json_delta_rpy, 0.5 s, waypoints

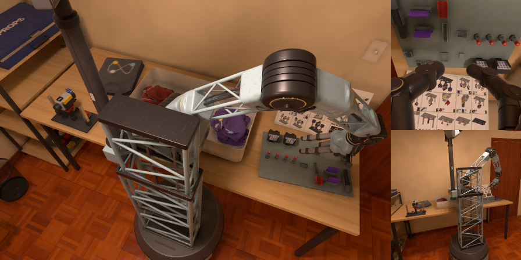R 259 -645 254, 27 8 -96, -13 99 4, 32, tips 0 -29 176, 30 124 158, 0 26 178, -30 122 159. Base. Camera -507 -310 1181, 57 22 -79, 36 -93 0

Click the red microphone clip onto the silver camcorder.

{"arm": {"position": {"x": -27.5, "y": -35.2, "z": -138.4}, "rotation": {"roll": -0.2, "pitch": 0.2, "yaw": 0.5}, "thumb": {"thumb_x": 0.0, "thumb_y": 0.2, "thumb_z": 0.0}, "index": {"index_x": 0.0, "index_y": 1.5, "index_z": -0.7}, "middle": {"middle_x": 0.0, "middle_y": 0.7, "middle_z": 0.3}, "ring": {"ring_x": 0.0, "ring_y": 2.6, "ring_z": -2.5}}, "base": {"forward": 0.0, "left": 0.1, "turn_left": 0.0}}
